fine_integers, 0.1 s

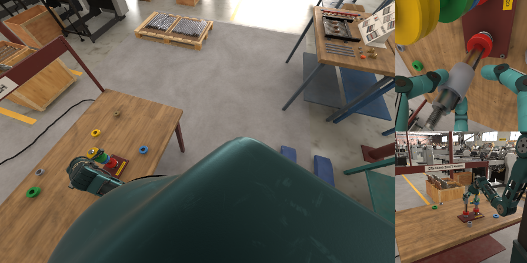R 552 163 187, 34 36 -87, -92 30 -23, 47, tips 0 -28 152, 34 19 153, -25 14 154. Base. Camera 71 -51 852, 31 -38 -87, -78 -63 0
55209,16314,18671,-16025,20822,1180,4686,0,-2787,15236,3358,1939,15256,-2473,1427,15383,0,0,0

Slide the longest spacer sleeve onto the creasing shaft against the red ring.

55115,16315,15419,-15908,20680,1180,3202,0,-1793,14873,3370,1961,15261,-1217,753,14904,-12,0,-1
